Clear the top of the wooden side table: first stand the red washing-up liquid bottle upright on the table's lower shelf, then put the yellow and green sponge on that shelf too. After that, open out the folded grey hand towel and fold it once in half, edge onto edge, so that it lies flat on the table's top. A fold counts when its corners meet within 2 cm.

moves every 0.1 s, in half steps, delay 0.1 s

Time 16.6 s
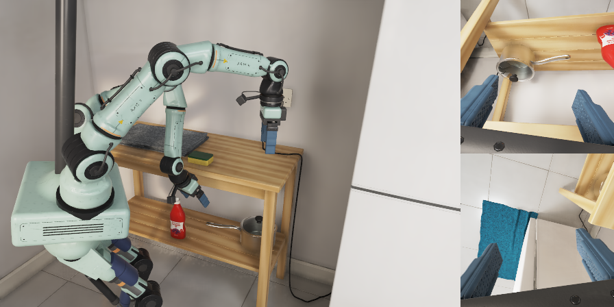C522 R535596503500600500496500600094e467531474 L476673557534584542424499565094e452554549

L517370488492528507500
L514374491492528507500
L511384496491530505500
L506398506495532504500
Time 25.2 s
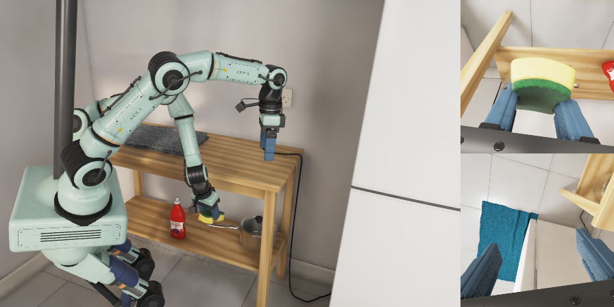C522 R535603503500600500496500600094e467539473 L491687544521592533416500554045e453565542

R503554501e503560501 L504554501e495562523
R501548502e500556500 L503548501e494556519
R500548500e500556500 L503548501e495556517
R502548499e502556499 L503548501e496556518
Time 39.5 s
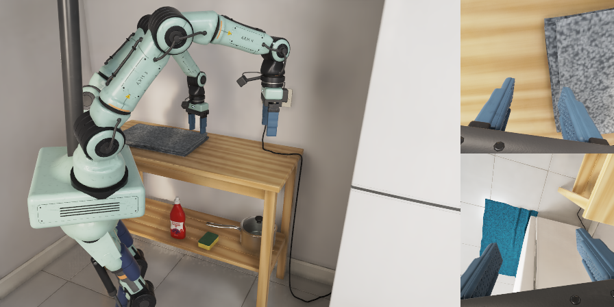C522 R535582503500600500496500600094e469511470 L470626625500600504421498561057e437518575

L484498569498462507500
L488500551499472504500
L493500534501480502500
L495500517
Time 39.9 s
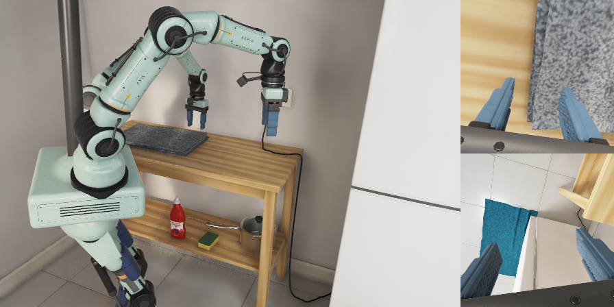C522 R535582504500600500496500600094e469511470 L468626637495600502409495541057e442525580

L498500507500496500500
hold
hold
L500502500
L500516500
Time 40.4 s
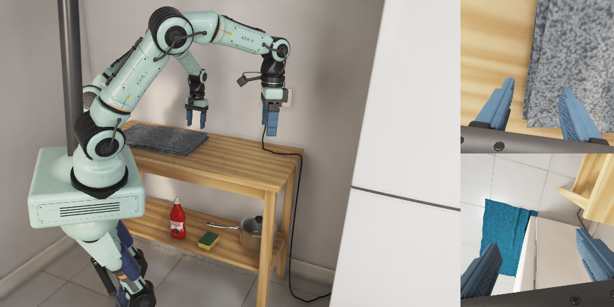C522 R535582503500600500496500600094e469511470 L467626638495600502408495538057e442526581

L498536501
L496564501
L492582503
L494584502
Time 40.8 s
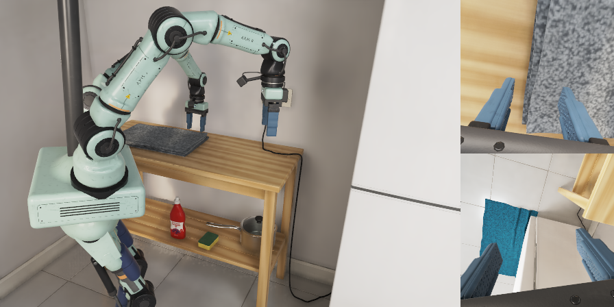C522 R535582503500600500496500600094e469511470 L467631638495600502408495538057e443529583

L494572502
L498552501
L498534501
L502518499
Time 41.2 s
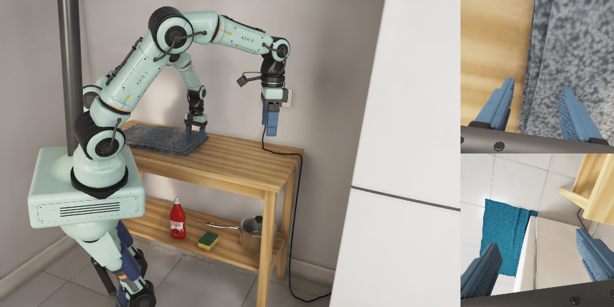C522 R535582503500600500496500600094e469511470 L466645639495600502408495538057e446536587

hold
hold
L500500500500500500460
L500500500500500500460
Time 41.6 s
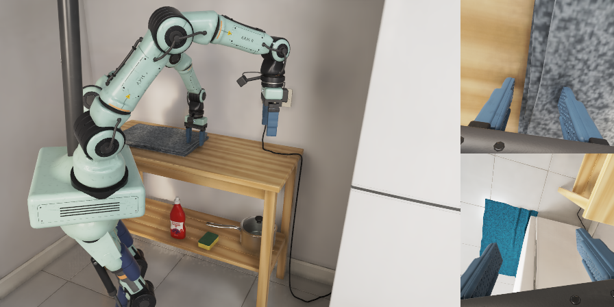C522 R535582503500600500496500600094e469511470 L466647638495600502408495538057e447537587

L500500500500500500460
L502500499500500500491
L502500499500500500492
hold
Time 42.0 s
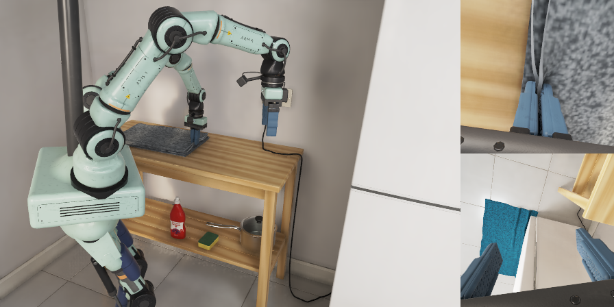C522 R535582503500600500496500600094e469511470 L466647638495600502408495538009e447537587

hold
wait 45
L509500495
L517500488
L532498472
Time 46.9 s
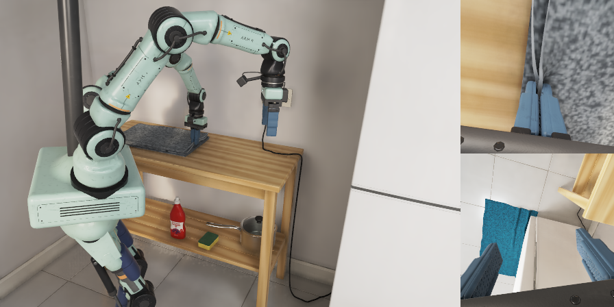C522 R535582503500600500496500600094e469511470 L466647638495600502408494538006e447537587

L544498457
L558498435e527496450
L565500420e532496440
L568500406e531496432
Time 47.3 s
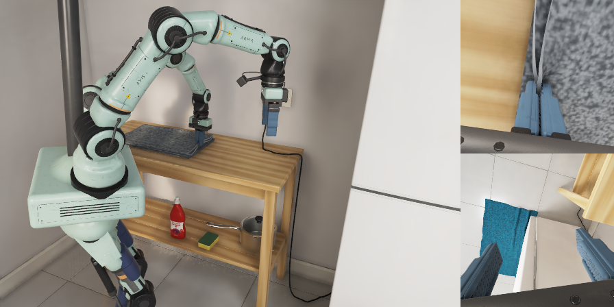C522 R535582504500600500496500600094e469511470 L473646631495600502408494538006e450537582

L572500403e529496432
L572500403e527500433
L576500409499500498500e526506436
L584500419501500496500
